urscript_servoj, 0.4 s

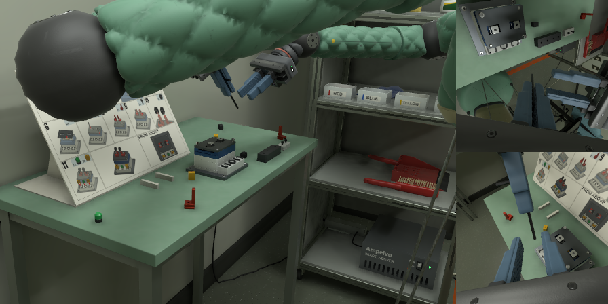R joints 65 30 -85 116 -106 37 -8, 602 184 1006, 1 82 -57, 100 -1 0, 26. L joints 40 65 -47 125 94 -70 48, 603 245 1020, 0 -57 -82, 0 -82 57, 3. Torso joints 777. Base. Camera -243 906 1224, 74 -59 -32, -61 -79 4
servoj([1.1391, 0.5297, -1.4902, 2.0323, -1.8587, 0.6490, -0.1425]) # right
rq_move(194) # right
servoj([0.6904, 1.1392, -0.8213, 2.1732, 1.6422, -1.2146, 0.8341]) # left
rq_move(247) # left
set_torso([0.777])
set_base([0.000, 0.000, 0.0000])

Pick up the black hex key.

servoj([1.2263, 0.6091, -1.4923, 2.0257, -1.6775, 0.7495, -0.2749]) # right
servoj([0.7549, 1.1185, -0.8412, 2.1853, 1.4665, -1.2681, 1.1724]) # left
rq_move(255) # left
